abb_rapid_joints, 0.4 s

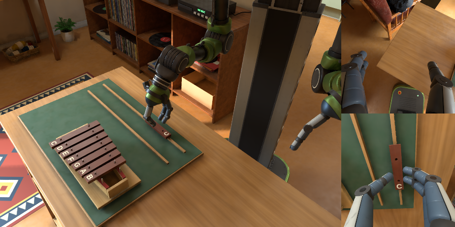R joints 4 -16 123 -11 -68 -164, 426 -263 61, 2 -1 -100, -94 33 -3, 21, tips 0 -19 146, 12 19 147, -12 18 147. L joints 20 -4 137 49 -103 88, 491 261 236, 59 6 -81, 10 -100 0, 126, tips 0 75 145, 12 -74 147, -12 -74 147. Torso joints 643. Base. Camera 1075 168 752, -66 -38 -65, -50 86 0
T_ROB_R: MoveAbsJ [3.6,-15.5,123.4,-11.1,-67.7,-163.9], vmax, fine, tool0;
T_ROB_R: g_MoveTo 20.9;
T_ROB_R: Set_thumb [0.0,-19.4,145.6];
T_ROB_R: Set_index [11.5,19.1,146.9];
T_ROB_R: Set_middle [-11.5,18.2,146.6];
T_ROB_L: MoveAbsJ [19.7,-3.5,137.1,48.8,-102.8,87.6], vmax, fine, tool0;
T_ROB_L: g_MoveTo 126.1;
T_ROB_L: Set_thumb [0.0,75.2,145.4];
T_ROB_L: Set_index [11.5,-74.1,146.5];
T_ROB_L: Set_middle [-11.5,-74.1,146.5];
Set_torso [643.3];
Set_base [0.0,0.0,0.0];

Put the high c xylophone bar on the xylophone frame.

T_ROB_R: MoveAbsJ [3.5,-16.0,120.8,-11.5,-64.7,-163.2], vmax, fine, tool0;
T_ROB_R: Set_index [11.5,19.0,147.0];
T_ROB_R: Set_middle [-11.5,18.1,146.6];
